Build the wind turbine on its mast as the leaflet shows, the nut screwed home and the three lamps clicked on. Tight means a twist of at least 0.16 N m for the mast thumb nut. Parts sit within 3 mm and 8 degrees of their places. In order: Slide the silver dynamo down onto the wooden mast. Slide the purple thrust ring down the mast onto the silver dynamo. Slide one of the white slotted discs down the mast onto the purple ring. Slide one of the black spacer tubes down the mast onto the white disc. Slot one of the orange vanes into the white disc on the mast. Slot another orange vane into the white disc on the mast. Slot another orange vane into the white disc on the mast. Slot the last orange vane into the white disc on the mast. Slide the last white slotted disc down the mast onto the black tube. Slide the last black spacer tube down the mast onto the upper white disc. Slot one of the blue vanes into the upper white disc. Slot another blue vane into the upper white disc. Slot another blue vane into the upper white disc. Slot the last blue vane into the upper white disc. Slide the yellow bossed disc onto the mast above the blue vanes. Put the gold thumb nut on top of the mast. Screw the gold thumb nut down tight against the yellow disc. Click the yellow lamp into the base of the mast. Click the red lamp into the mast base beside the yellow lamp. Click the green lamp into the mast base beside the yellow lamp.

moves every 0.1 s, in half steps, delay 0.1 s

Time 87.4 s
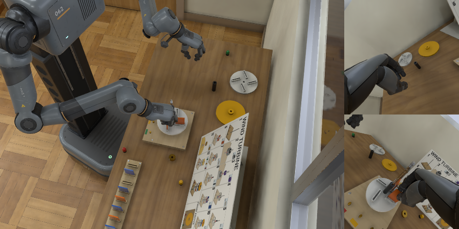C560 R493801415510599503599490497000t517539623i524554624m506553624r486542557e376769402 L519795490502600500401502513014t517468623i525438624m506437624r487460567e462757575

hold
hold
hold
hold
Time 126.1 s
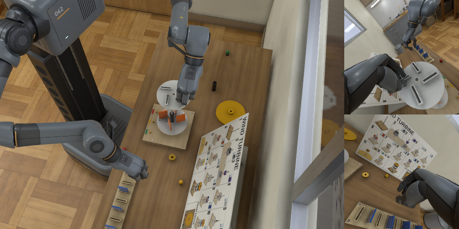C560 R467796362502600500591498459011t517533624i525561624m506561625r487540566e355729372 L508767418493600498528504596004t516463623i525441625m506442624r487458557e504742527

L496518501
hold
L500498500
hold
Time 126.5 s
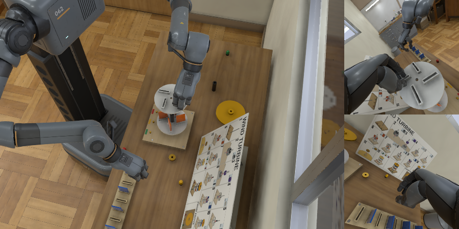C560 R467796362502600500591498459011t517533624i525561624m506561625r487540566e355729372 L508770418493600498530504595004t516463623i525441625m506442624r487458557e503742527

hold
hold
L500504500500502502500
L500508502501502504500
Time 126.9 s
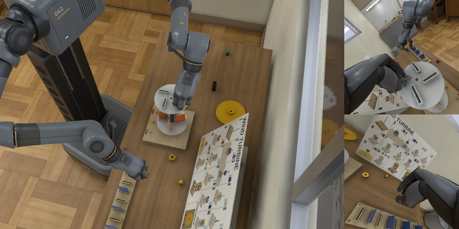C560 R467796362502600500591498459011t517533624i525561624m506561625r487540566e355729372 L508770418493600498530504595004t516463623i525441625m506442624r487458557e503743527

L500510502
L500510502
L502506500
L502502502
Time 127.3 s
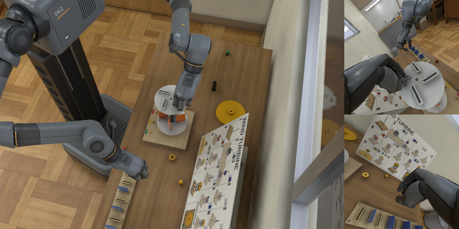C560 R467796362502600500591498459011t517533624i525561624m506561625r487540566e355729372 L508773418491600499531504595004t516463623i525441625m506442624r487458557e503743527

L500500502
L498500502
L496500503
L496500501
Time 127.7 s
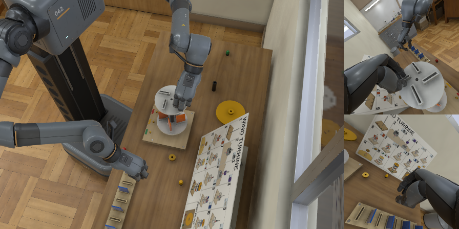C560 R467796362502600500591498459011t517533624i525561624m506561625r487540566e355729372 L508773418491600498531504595004t516463623i525441625m506442624r487458557e502743528

L498500498
L499500496
Lt505470486i498519492m500514494r500499499
L502500500
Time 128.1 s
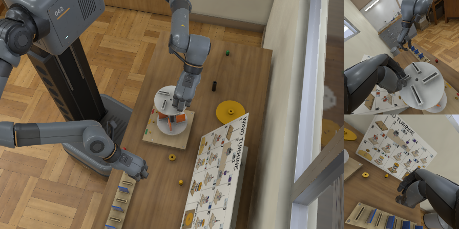C560 R467796362502600500591498459011t517533624i525561624m506561625r487540566e355729372 L507773418491600499531504595004t516463623i525442624m506442624r487458557e502743527

L500504502
L498506502
L498506502
hold
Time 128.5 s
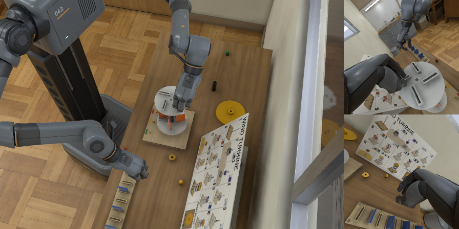C560 R467796362502600500591498459011t517533624i525561624m506561625r487540566e355729372 L507774418491600498531504595004t516463623i525442625m506442624r486457556e502744527

hold
hold
L500500500498500498500
L502502500495500495500
L502508500
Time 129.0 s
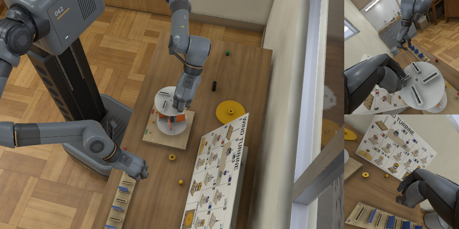C560 R467796362502600500591498459011t517533624i525561624m506561625r487540566e355729372 L508775418492600497531505595004t516463623i525442625m506442624r486457556e502744528

L502514500
L502514500
L502512500
L500508500
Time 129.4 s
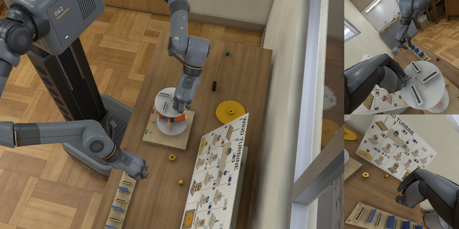C560 R467796362502600500591498459011t517533624i525561624m506561625r487540566e355729372 L508777418493600496531506595004t517463623i525442625m506442624r486457556e501745528

hold
hold
hold
L500514500
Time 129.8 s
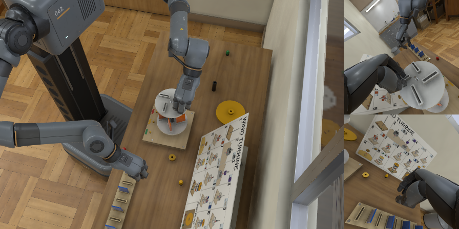C560 R467796362502600500591498459011t517533624i525561624m506561625r487540566e355729372 L508778418493600496531506595004t517463623i525442625m506442624r486457556e501745529

L498532500
L500548500
L500556502
L500558502502500502500
